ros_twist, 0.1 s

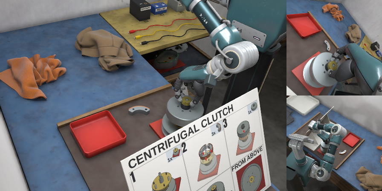R 455 52 163, 0 0 -100, 14 -99 0, 24, tips 15 27 125, 24 66 126, 7 67 126, -10 40 66, -21 39 60. Base. Camera 1025 413 743, -54 -52 -66, -73 68 6

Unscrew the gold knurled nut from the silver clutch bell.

twist: {linear: {x: 0.000, y: 0.000, z: 0.000}, angular: {x: 0.00, y: 0.00, z: 0.00}}
gripper: {position: 0.007}
thumb: {thumb_x: 0.010, thumb_y: 0.067, thumb_z: -0.009}
index: {index_x: 0.002, index_y: -0.036, index_z: -0.010}
middle: {middle_x: -0.010, middle_y: -0.040, middle_z: -0.010}
ring: {ring_x: 0.000, ring_y: 0.000, ring_z: -0.030}
little: {little_x: 0.010, little_y: 0.000, little_z: -0.020}
cmd_vel: {linear: {x: 0.000, y: 0.000}, angular: {z: 0.00}}
